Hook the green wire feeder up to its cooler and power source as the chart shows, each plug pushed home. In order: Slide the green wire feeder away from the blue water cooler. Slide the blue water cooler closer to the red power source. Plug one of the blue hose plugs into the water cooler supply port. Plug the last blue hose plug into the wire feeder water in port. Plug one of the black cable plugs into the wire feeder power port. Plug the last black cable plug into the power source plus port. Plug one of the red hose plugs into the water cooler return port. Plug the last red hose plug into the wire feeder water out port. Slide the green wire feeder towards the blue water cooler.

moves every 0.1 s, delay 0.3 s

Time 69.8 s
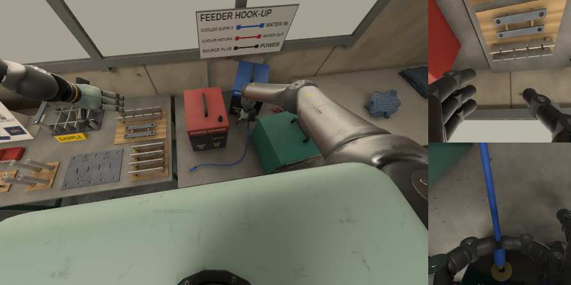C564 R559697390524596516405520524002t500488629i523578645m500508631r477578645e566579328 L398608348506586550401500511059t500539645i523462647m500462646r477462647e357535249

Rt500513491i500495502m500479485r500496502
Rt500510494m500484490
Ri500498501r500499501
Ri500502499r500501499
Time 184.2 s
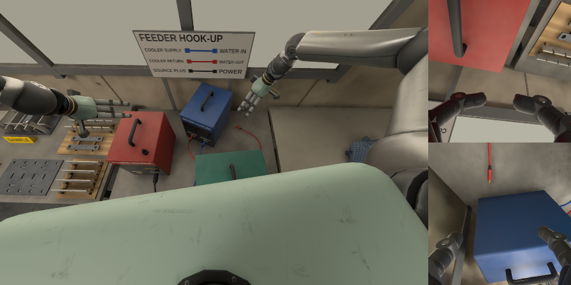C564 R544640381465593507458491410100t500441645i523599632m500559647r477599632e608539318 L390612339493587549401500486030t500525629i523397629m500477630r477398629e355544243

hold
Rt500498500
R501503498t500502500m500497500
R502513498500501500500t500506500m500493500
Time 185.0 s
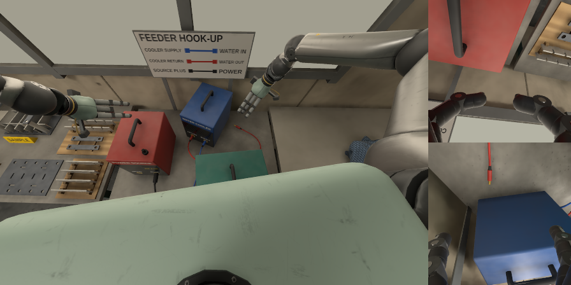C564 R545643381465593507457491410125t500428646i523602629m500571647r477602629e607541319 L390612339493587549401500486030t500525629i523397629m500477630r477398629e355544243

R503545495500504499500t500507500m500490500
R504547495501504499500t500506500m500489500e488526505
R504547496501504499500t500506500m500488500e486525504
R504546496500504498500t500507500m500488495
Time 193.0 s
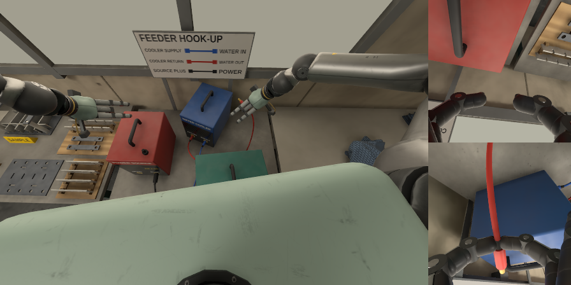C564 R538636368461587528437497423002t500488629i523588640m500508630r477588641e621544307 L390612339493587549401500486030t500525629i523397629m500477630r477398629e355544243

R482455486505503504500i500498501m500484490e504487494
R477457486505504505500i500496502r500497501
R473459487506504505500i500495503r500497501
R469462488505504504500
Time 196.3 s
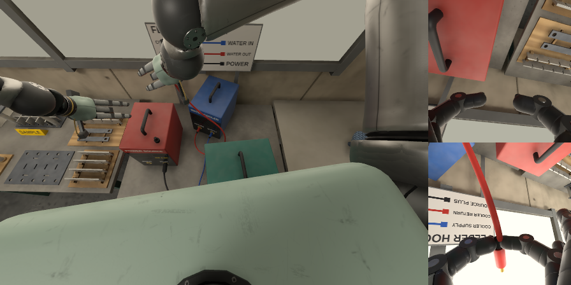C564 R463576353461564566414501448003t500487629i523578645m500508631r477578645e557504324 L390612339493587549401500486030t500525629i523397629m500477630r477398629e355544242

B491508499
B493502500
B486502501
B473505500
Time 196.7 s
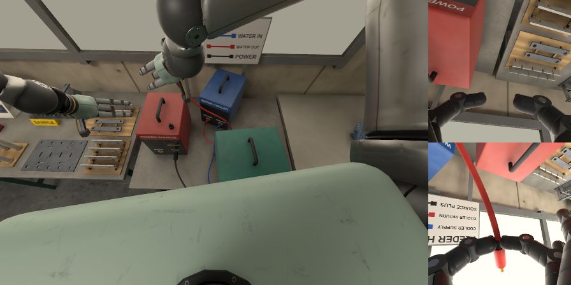C564 R464576355461564567414501449003t500487629i523578645m500508631r477578645e560505327 L391612341494587549401501486030t500525629i523397629m500477630r477398629e357544246

B462508501
B453510501
B446511501
B440512501
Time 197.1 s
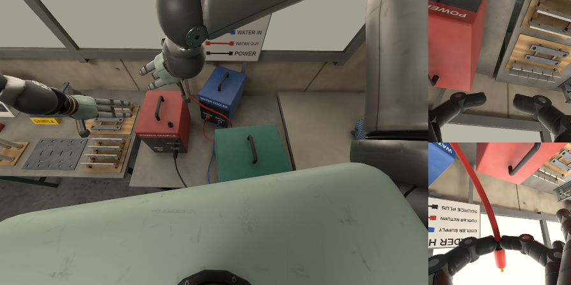C564 R463577353461564566414500449003t500487629i523578645m500508631r477578645e557504321 L390612338493587548401500486030t500525629i523397629m500477630r477398629e354544239

B437513501
B436513500
B436513501
B440512501
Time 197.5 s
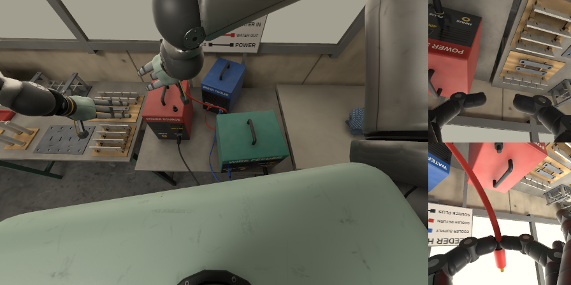C564 R463576353461564566414501448003t500487629i523578645m500508631r477578645e558504325 L390612339493587549401501486030t500525629i523397629m500477630r477398629e356544243

B443512501
B450510501
B458509501
B468506501
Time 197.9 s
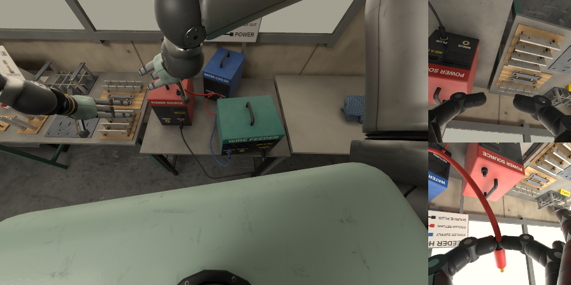C564 R463576354461564566414501449003t500487629i523578645m500508631r477578645e557505325 L390612339493587549401500486030t500525629i523397629m500477630r477398629e355544243

B480504500
B491502500
hold
hold
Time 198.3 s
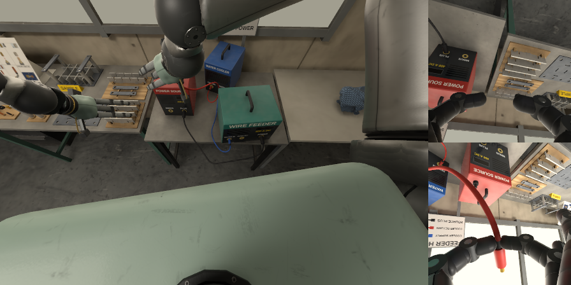C564 R463576355461564567414501449003t500487629i523578645m500508631r477578645e558505327 L390612341493587550401500486030t500525629i523397629m500477630r477398629e355544246

hold
hold
hold
hold
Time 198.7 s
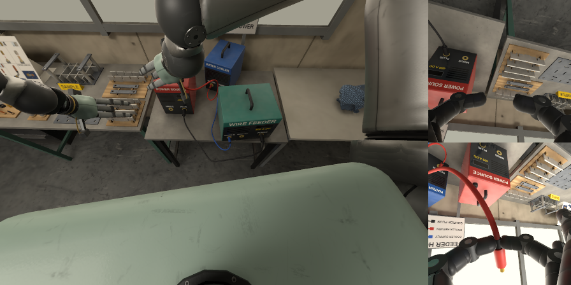C564 R463577354461564566414500449003t500487629i523578645m500508631r477578645e558505325 L390612340493587549401500486030t500525629i523397629m500477630r477398629e355544244

hold
hold
R502510497498502499500
R503522491495505498500e483499499
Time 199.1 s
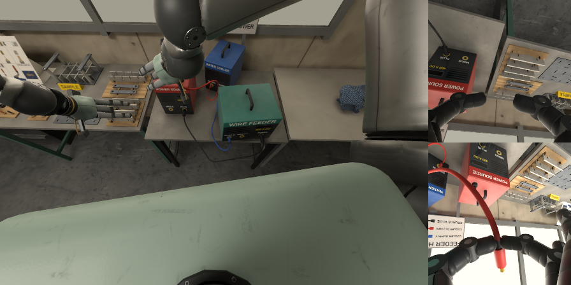C564 R463576354461564566414501449003t500487629i523578645m500508631r477578645e557505325 L390612339493587549401500486030t500525629i523397629m500477630r477398629e355544243

R503532486493507498500e475497497
R504536483491509498500t500511493m500483488e474504500
R506541483490510498500t500510494m500484490e477521507
R507544485489510498500e481530511
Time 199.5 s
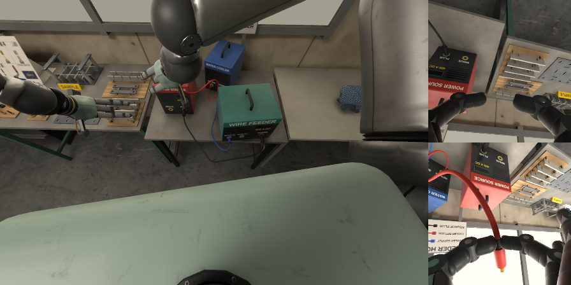C564 R463581352464567565413500452003t500487629i523578645m500508631r477578645e554505324 L390612339493587549401500486030t500525629i523397629m500477630r477398629e355544243

R510545486489510499500e487529510
R514543485490509500500t500511493m500483489e491526508
R517543482490509501500t500510494m500484490e498527509
R519539483490509502500e505526509
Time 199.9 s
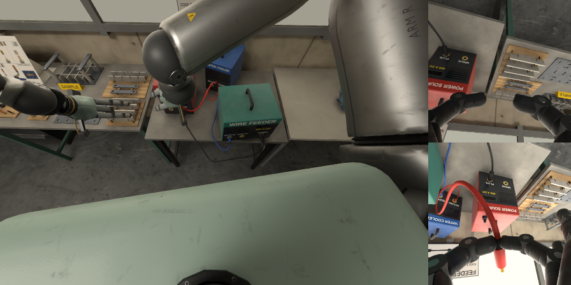C564 R465599346475577559407497465003t500487629i523578645m500508631r477578645e544511327 L390612340493587549401500486030t500525629i523397629m500477630r477398629e355544244

R522538483490508503500e514527510
R525538484490508504500e520528510
R528537486491507505500e527528509
R531537487491507506500e533529507
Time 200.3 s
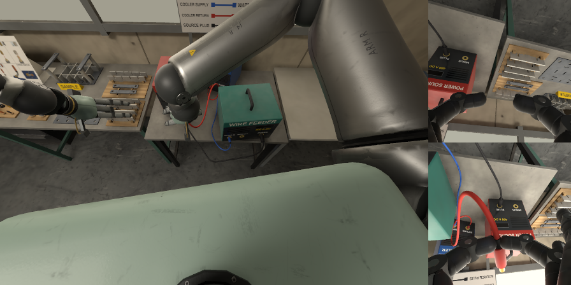C564 R472618339481585550403491479003t500487629i523578645m500508631r477578645e543522330 L391612339493587549401500486030t500525629i523397629m500477630r477398629e355544243

R532537486492507507500
R532536486493507507500
R530534487493506506500
R528533487493505506500
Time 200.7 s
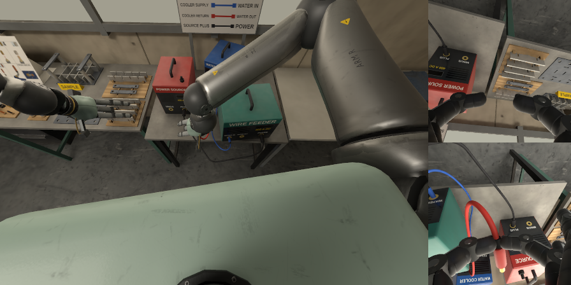C564 R483635333480590540402482492003t500487629i523578645m500508631r477578645e554534334 L390612339493587549401500486030t500525629i523397629m500477630r477398629e355544243

R522526490495504506500
R517520493497503504500e528516494
R509510496498502502500
R504503498499501501500
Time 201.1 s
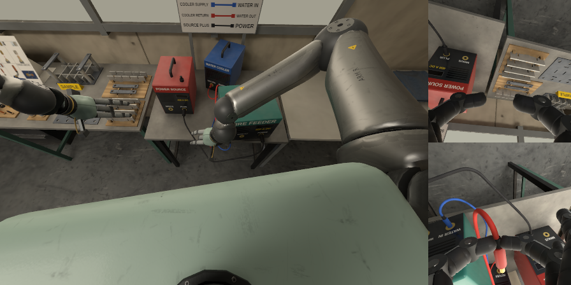C564 R496652327474591532404472504003t500487629i523578645m500508631r477578645e576550333 L390611339493587549401500486030t500525629i523397629m500477630r477398629e355544243

hold
hold
R492501497
R484503495500501500500
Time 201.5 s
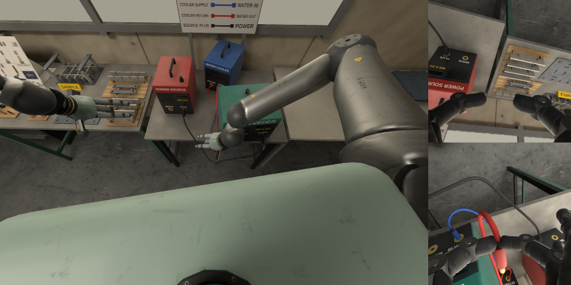C564 R499656326473591530405469508003t500487629i523578645m500508631r477578645e579552332 L390612339493587549401500486030t500525629i523397629m500477630r477398629e355544243

R475505492499502500500
R469506489499502500500e460509505
R466507487499502500500e457510503
R466507487499502500500e459512500
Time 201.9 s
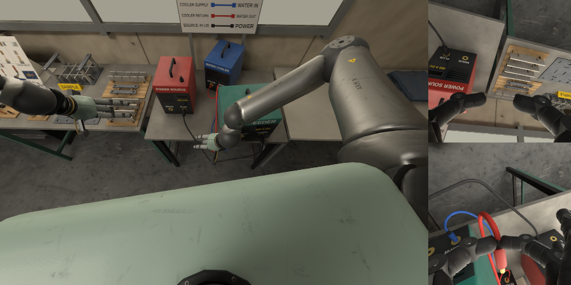C564 R496657325473591530405469508003t500487629i523578645m500508631r477578645e575554333 L390612339493587549401500486030t500525629i523397629m500477630r477398629e355544243

R465508487499502501500e460512498
R466507488500502501500
R471505489500502500500
R476504491499502500500
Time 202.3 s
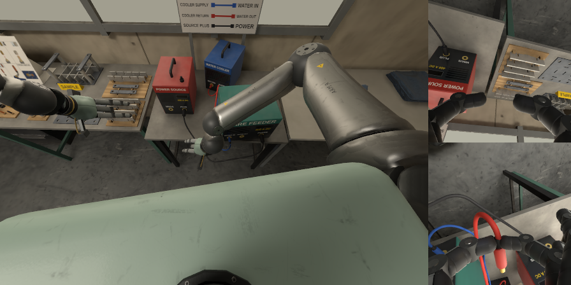C564 R482660320474592529406469512003t500487629i523578645m500508631r477578645e558559334 L390612339493587549401500486030t500525629i523397629m500477630r477398629e355544243

R482503492
R488502494500501501500
R494500496
R499499498
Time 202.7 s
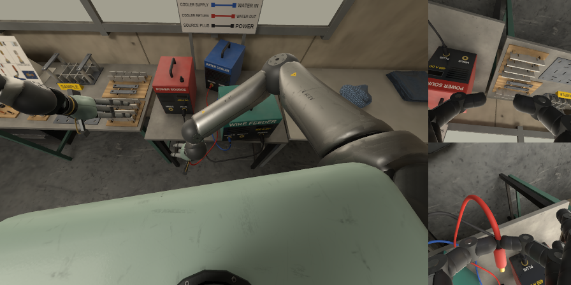C564 R468663316474592529406469515003t500487629i523578645m500508631r477578645e544563332 L390612339493587549401500486030t500525629i523397629m500477630r477398629e355544243

hold
hold
hold
hold
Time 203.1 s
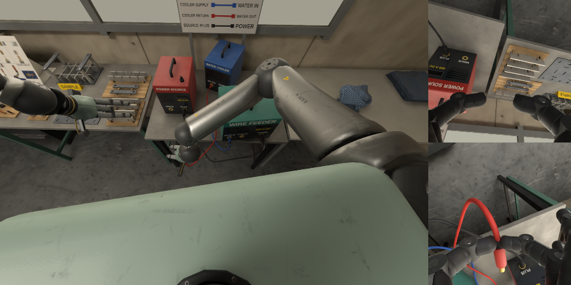C564 R464664315474592529406469516003t500487629i523578645m500508631r477578645e540565331 L391612339493587549401500486030t500525629i523397629m500477630r477398629e355544243

R513500500500499501500
R527500500500498502500e528495506
R539499501500497503500e541492506
R545498502500496503500e553493505
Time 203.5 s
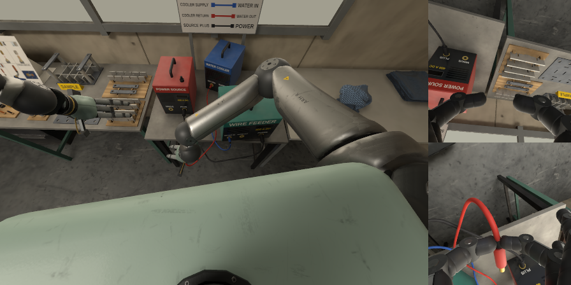C564 R465664315474592529406468515003t500487629i523578645m500508631r477578645e540565331 L390612339493587549401500486030t500525629i523397629m500477630r477398629e355544243

R548499503499495504500e563491501
R549500503499495504500
R550499503499496504500t500511493m500483489e578500485
R551500503499496505500e590511470
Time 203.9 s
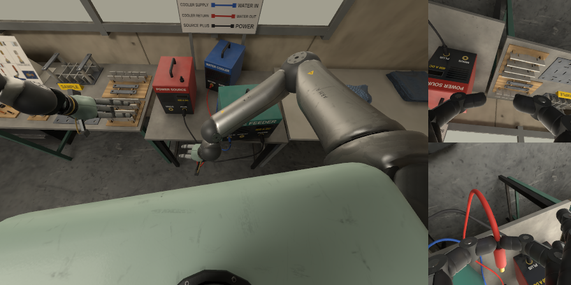C564 R481664316469591528407465511003t500487629i523578645m500508631r477578645e557563333 L391612339493587549401500486030t500525629i523397629m500477630r477398629e355544243

R551504504499495505500t500510494m500484490e588513459
R552508505499495506500t500511493m500483489e581510450
R550511508499495507500t500513492m500480486e566502450
R549514510498495508500t500515490m500478483e553499451
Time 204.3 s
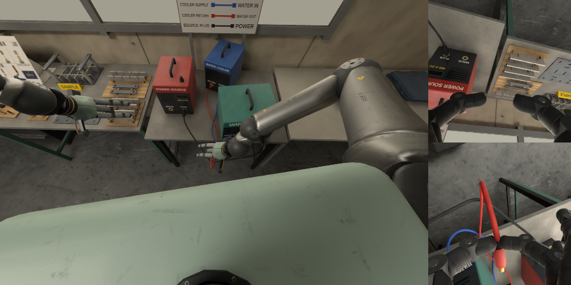C564 R503664317461589524409459506003t500487629i523578645m500507631r477578645e591562326 L390612339493587549401500486030t500525629i523397629m500477630r477398629e355544243

R546518513498495508500t500514490i500499500m500478484r500499500e539500458
R544522515497495508500t500511493i500498501m500483489r500498500
R540525516497495509500t500510494 L500499499
R538527518497495509500m500484490r500501500
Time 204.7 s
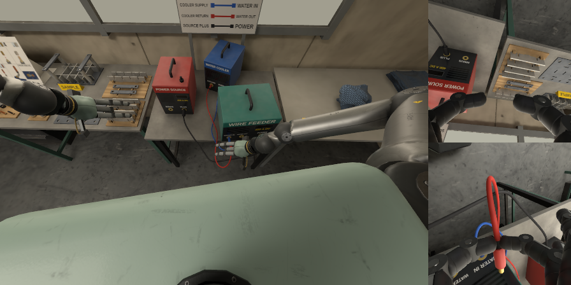C564 R523670321451585519414450501002t500488629i523578645m500507631r477578645e620565305 L390612340493587549401500486030t500525629i523397629m500477630r477398629e354544243

R532530519497496507500i500501500
R525532521498497506500i500501499
R514531519
R503526515500499501500
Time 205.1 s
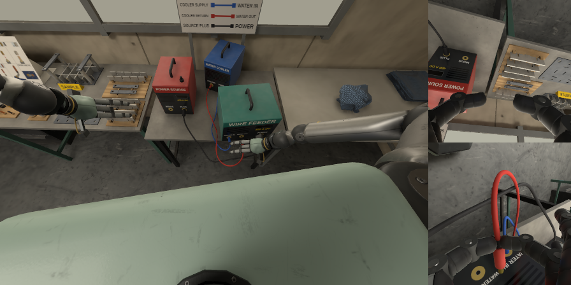C564 R540681329439579511421439497002t500488629i523576646m500508631r477577645e627566296 L390612340493587549401500486030t500525629i523397629m500477630r477398629e354544243

R498519511t500511493m500482488
R499512506t500510494m500484490e489508509
R500505502
hold
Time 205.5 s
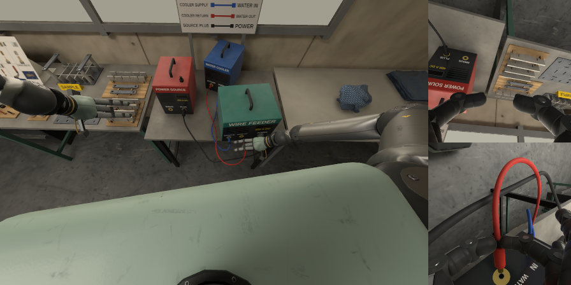C564 R545694336435576508424436495002t500488629i523577645m500508631r477578646e621573299 L390612339493587549401500486030t500525629i523397629m500477630r477398629e354544243

hold
hold
R499500503501500500500
R498500506
R496500508502499500500
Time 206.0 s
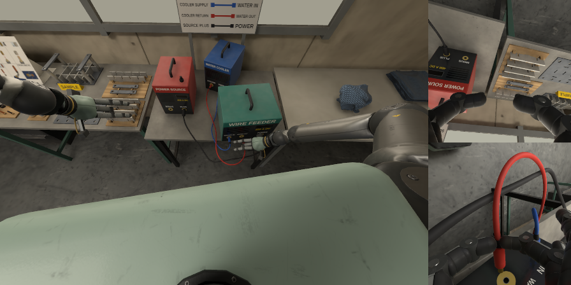C564 R545696338436576508423436496002t500487629i523577645m500508631r477578646e619575302 L390612339493587549401500486030t500525629i523397629m500477630r477398629e354544243

R496500510503499500500
R496500509503499501500
R497501508502499501500
R498500506
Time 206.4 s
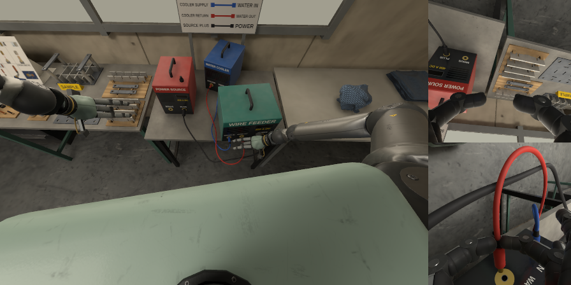C564 R544696341436576509423436494002t500488629i523577645m500508631r477578646e618576302 L390612339493587549401500486030t500525629i523397629m500477630r477398629e354544243

R499500504501500500500
hold
hold
hold
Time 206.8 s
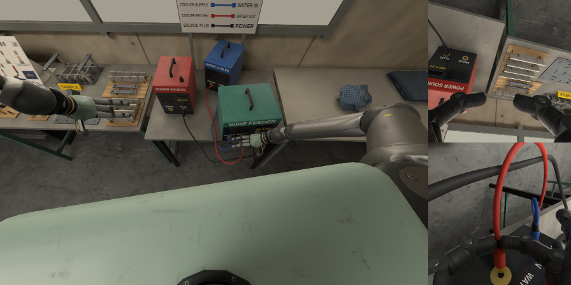C564 R542697344435575510424435491002t500488629i523577645m500508631r477578646e616577304 L390612339493587549401500486030t500525629i523397629m500477630r477398629e354544243

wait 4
R502498499500497500500
R504497499500495500500
R503497500500496500500
R501500501
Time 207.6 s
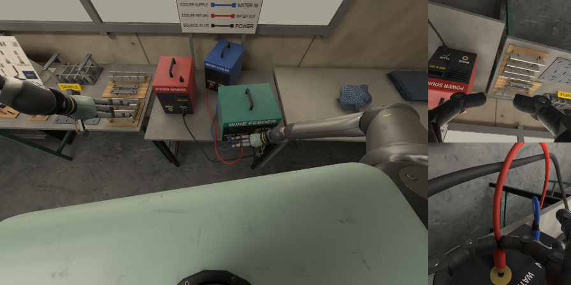C564 R542697345435575510424435491002t500487629i523577645m500508631r477578646e616577304 L390612339493587549401500486030t500525629i523397629m500477630r477398629e354544243

R499501502
R499501502
R500500502
R500499502
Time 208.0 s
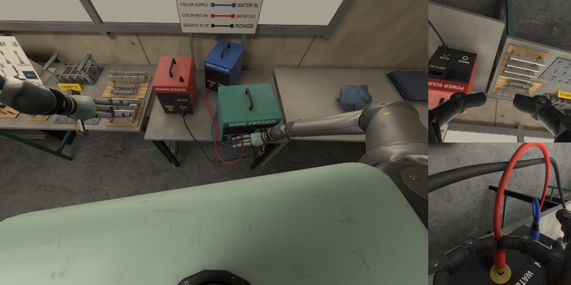C564 R543697345434575507425435487002t500488629i523577645m500508631r477578646e615577305 L390612339493587549401500486030t500525629i523397629m500477630r477398629e354544243

R500498502
R500498503
R500497505t500512493i500501500m500481487
R500497506501500500500t500513491m500478484
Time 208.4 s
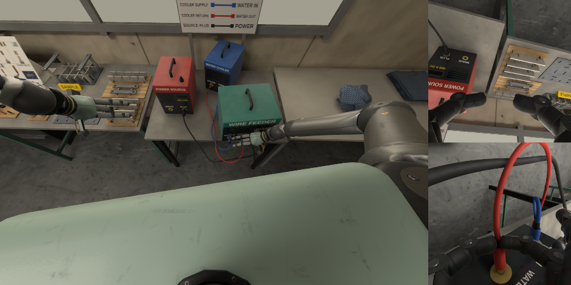C564 R543697346434575507425436487002t500488629i523577645m500508631r477578646e614577306 L390612339493587549401500486030t500525629i523397629m500477630r477398629e354544243

R500497506t500515490m500476482
Rt500517488m500474479
Rt500519487m500472476
Rt500519485m500471474
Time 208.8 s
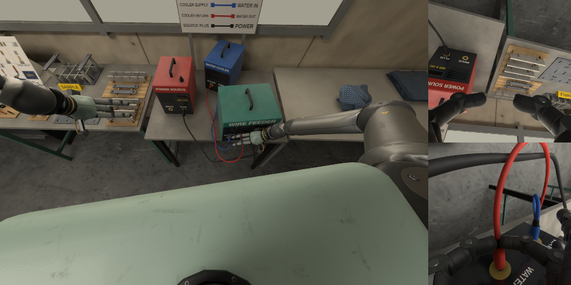C564 R543696347435575507425436487002t500488629i523578645m500507631r477578646e614577306 L390612340493587549401500486030t500525629i523397629m500477630r477398629e354544243

hold
R500497505m500470474
R499496508
R499496511
R499496514
R499496516
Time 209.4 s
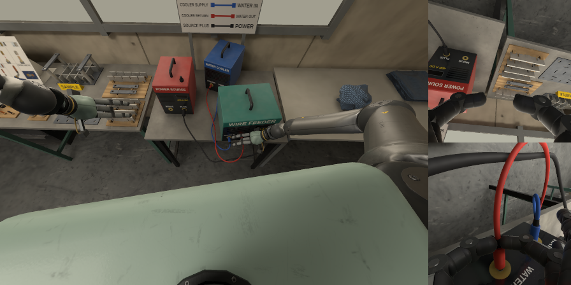C564 R543696348435575507425436487002t500488629i523578645m500508631r477578646e614577306 L390612340493587549401500486030t500525629i523397629m500477630r477398629e354544244

R500495516
R500495513
hold
hold
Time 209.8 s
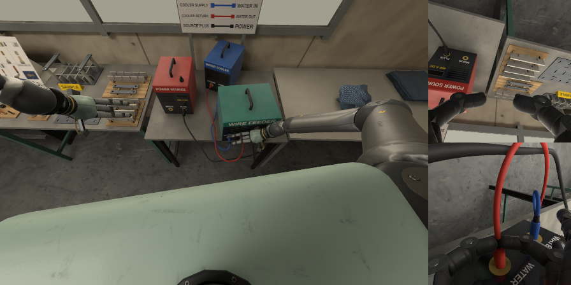C564 R543696350435575506425436488002t500488629i523578645m500508631r477578646e613577308 L390611340493587549401500486030t500525629i523397629m500477630r477398629e354544244

R499497506
R499498500
R499498496
R499498494
hold
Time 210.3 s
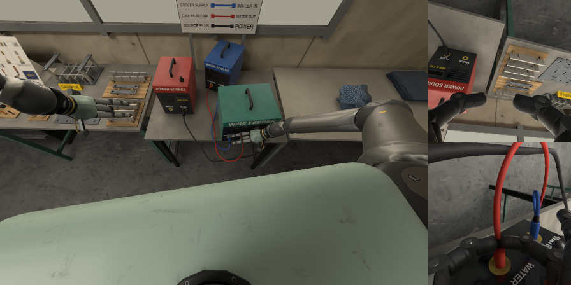C564 R543696350435575507424436488002t500488629i523578645m500508631r477578646e613577307 L390612340493587549401500486030t500525629i523397629m500477630r477398629e354544244

hold
R499499497t500519486m500471475r500500499
R499499499t500513491i500506497m500479483r500507496e495499505
Rt500501497i500514492m500497494r500514492
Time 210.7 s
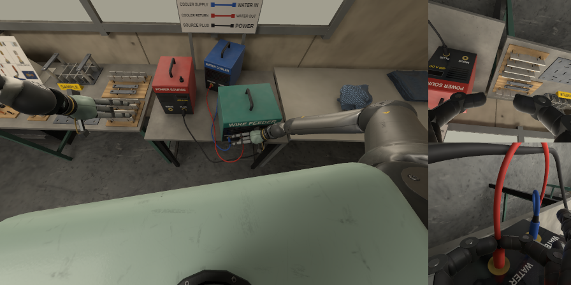C564 R543696348435575508425436487002t500488629i523578645m500507631r477578646e614576305 L390612339493587549401500486030t500525629i523397629m500477630r477398629e354544242

R500498499t500491499i500519489m500511499r500519489
R504494498t500490500i500517489m500514500r500516489
R508489497t500489501i500513490m500516501r500512491
R511484495t500494501m500508501r500508493
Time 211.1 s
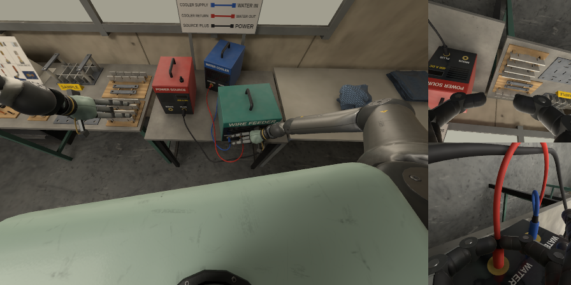C564 R543696349435575508425436487003t500487629i523586641m500508630r477586641e613576307 L390612339493587549401500486030t500525629i523397629m500477630r477398629e354544243

R513478492t500498500m500502500r500505496
R513467491501501497500i500504496r500503498
R512458490502502493500
R508452491502502490500
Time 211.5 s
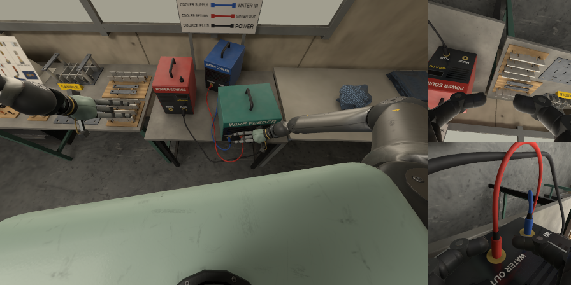C564 R546690347435575508425436487027t500477629i523600632m500522631r477600631e617573305 L390612339493587549401500486030t500525629i523397629m500477630r477398629e354544243

R505450491503502489500
R503448493503503487500e516471483
R502448495503503486500e510474489
R501448498503503486500
